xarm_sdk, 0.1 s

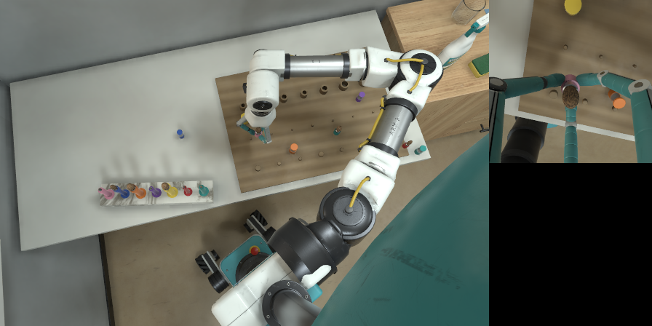R 368 -272 133, 0 0 -100, -65 -76 0, 15, tips 0 -14 198, 11 8 199, -12 8 198. Base. Camera 91 1 1212, 20 -16 -97, -62 -79 0
arm.set_servo_cartesian([368.0, -271.5, 132.9, 180.0, -0.1, -40.2])
arm.set_gripper_position(74)
arm.move_thumb(0.0, -13.9, 198.1)
arm.move_index(11.2, 7.8, 198.6)
arm.move_middle(-12.0, 7.9, 198.2)
base.move(0.0, 0.0, 0.0)

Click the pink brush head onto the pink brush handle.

arm.set_servo_cartesian([397.1, -214.3, 143.7, 180.0, 0.0, -43.2])
arm.set_gripper_position(83)
arm.move_thumb(0.0, 8.1, 190.1)
arm.move_index(-15.7, -10.2, 184.6)
arm.move_middle(14.2, -9.8, 185.1)
base.move(0.1, -0.2, 0.0)
